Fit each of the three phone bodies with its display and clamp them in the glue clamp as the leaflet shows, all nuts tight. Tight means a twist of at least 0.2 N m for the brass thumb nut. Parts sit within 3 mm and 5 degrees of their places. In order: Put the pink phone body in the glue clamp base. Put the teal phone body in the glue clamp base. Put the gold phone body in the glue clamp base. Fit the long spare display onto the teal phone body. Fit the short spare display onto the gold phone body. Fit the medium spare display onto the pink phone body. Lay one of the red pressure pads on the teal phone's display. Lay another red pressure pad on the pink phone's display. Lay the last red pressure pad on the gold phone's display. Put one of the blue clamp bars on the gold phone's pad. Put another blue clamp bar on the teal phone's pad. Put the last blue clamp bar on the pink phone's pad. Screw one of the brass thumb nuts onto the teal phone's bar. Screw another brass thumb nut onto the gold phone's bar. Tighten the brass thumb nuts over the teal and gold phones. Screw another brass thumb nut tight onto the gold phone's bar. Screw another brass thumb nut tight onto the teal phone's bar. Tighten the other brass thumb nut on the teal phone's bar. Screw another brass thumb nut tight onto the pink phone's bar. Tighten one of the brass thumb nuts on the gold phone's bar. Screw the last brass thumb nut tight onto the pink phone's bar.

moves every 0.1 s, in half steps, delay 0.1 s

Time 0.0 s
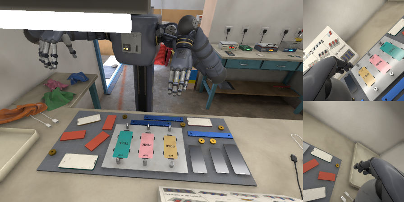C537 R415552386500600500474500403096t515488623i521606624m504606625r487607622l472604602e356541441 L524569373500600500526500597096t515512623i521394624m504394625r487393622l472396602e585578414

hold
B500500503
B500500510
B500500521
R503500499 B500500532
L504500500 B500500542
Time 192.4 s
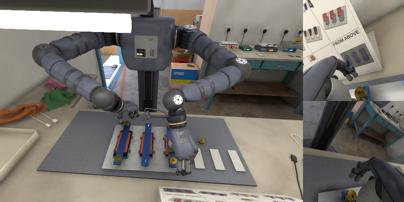C537 R475616370502600503560497580047t515512625i524574626m506574625r490540566l479539559e399549387 L525615315501600496469504595049t517490625i524426625m506426625r491459566l478461559e587557381

R510498521t502505500 L516502479500498500500t496494499
R518498516t500506500 L503500476t499493499
R523500508t498507499 L492500479t502494500
R526502500t496508499 L486500481t504494500e479492489
R526500488500498500500t493507499 L479500489t507495500
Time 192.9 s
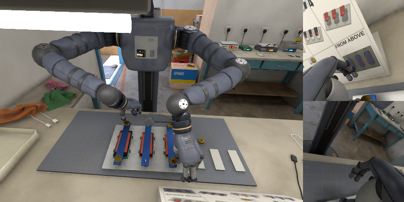C537 R478616375502600503559497581044t523515624i524574626m506574625r490540566l479539559e399549387 L528616310502600496469504595042t508483624i524426625m506426625r491459566l478461559e586557381

R523500479t490504500 L472502496499498502500t508497501
R511502471t488499500 L471504505t509501501
R497504472t490494501 L471502515502498501500t509505502
R484504476499498497500t493491501 L481504523t507508502
R480502480t497489501 L490504527t504511502
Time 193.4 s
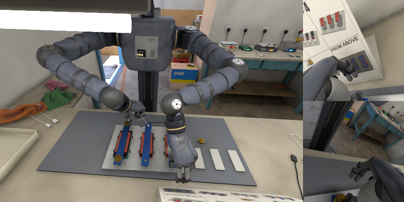C537 R481616370502600503558497581033t510526623i524574626m506574625r490540566l479539559e404549384 L522615310501600496467504594031t518472623i524426625m506426625r491459566l478461559e582557379

R476500489t502489501 L504502527t500512501
R475500498t505491501 L516502524501498498500t497511500
R480500509499498502500t506495501 L525500516t495506500
R485500516t506499500e487488506 L529500507500498500500t493502500
R493500522t504501500e486490508 L527500496t494498500
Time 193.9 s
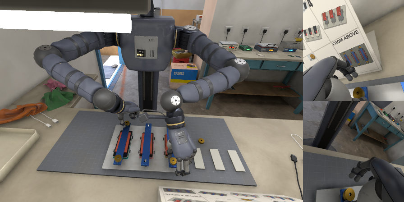C537 R476616369502600502557497582047t512512625i524574626m506574625r490540566l479539559e401550386 L524616315501600497467503594047t519488625i524426625m506426625r491459566l478461559e585557381

R501500524t503504500 L520500487500498500500t494495499
R509500523t502506500 L514500478t495492499
R517500518503498499500t501508500 L507500474t498490499
R525500509t499509500 L497500475t501489500
R528500501500498500500t496510499 L488498478499498502500t505489500
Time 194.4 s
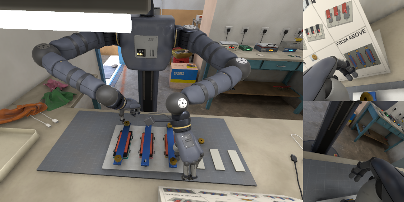C537 R477616374502600503557497582048t520511625i524574626m506574625r490540566l479539559e399549387 L528616311501600497465503594045t509486624i524426625m506426625r491459566l478461559e587557381

R526500488t493509499 L478498486t506491500
R523500479t490505499 L471500493t508495500
R513502473t489499500 L470502502500498500500t508499500
R500502469t490495501 L474504512t506503501
R488502474500498500500t493492501 L483504520t505507501
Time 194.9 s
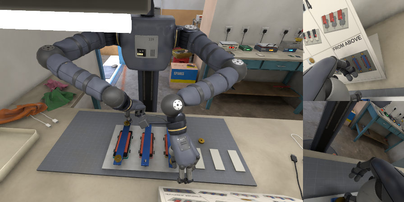C537 R482616371502600503556497583032t514527623i524574626m506574625r490540566l479539559e404550384 L524615309501600497464504593031t515472623i524426625m506426625r491459566l478461559e582557379

R480500480t497490501 L490502527t503510502
R476500489500498500500t501490501e491496504 L493500529t499512502
R476500501t503493501e484492506 L490502534t496514502e504496500
R479498510t505496501 L499504532503498499500t493514501
R482498517t506499500 L510500525506498502500t495505500
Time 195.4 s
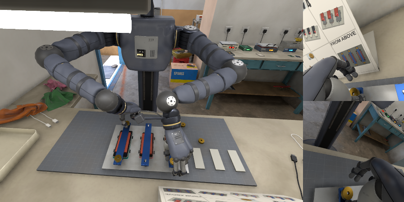C537 R477616368502600503555497583045t509514624i524574626m506574625r490540566l479539559e403549385 L521616316501600497464503593041t519482625i524426625m506426625r491459566l478461559e582558379

R489500514500498500500t506502500 L511502516t497498500
Rt505504500 L506500506503500502500t499496500
R501500503t503504500 Lt500496500
Rt502505500 L500500500
Rt501506500
